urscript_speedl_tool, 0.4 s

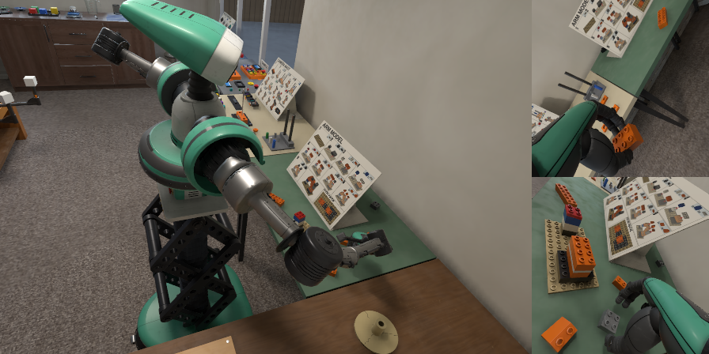R 398 836 684, 0 100 0, 15 0 99, 50, tips 15 14 124, 23 79 125, 6 79 125, -9 40 65, -22 39 60. L -221 751 1299, -3 98 21, -100 -3 -1, 25, tips 15 -26 124, 23 -66 125, 6 -66 125, -10 -43 56, -22 -42 51. Base. Camera 884, 7 60 79, 99 -11 0

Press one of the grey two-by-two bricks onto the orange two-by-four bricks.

speedl(in_tool([-0.005, -0.001, 0.005, 0.00, 0.00, -0.01]), a=5) # right
rq_move(121) # right
set_thumb([0.000, 0.000, 0.000]) # right
set_index([0.000, 0.000, 0.000]) # right
set_middle([0.000, 0.000, 0.000]) # right
set_ring([0.000, 0.000, 0.000]) # right
set_little([0.000, 0.000, 0.000]) # right
speedl(in_tool([0.000, 0.000, 0.000, 0.00, 0.00, 0.00]), a=5) # left
rq_move(227) # left
set_thumb([0.000, 0.000, 0.000]) # left
set_index([0.000, 0.000, 0.000]) # left
set_middle([0.000, 0.000, 0.000]) # left
set_ring([0.000, 0.000, 0.000]) # left
set_little([0.000, 0.000, 0.000]) # left
set_base([0.000, 0.000, 0.000])
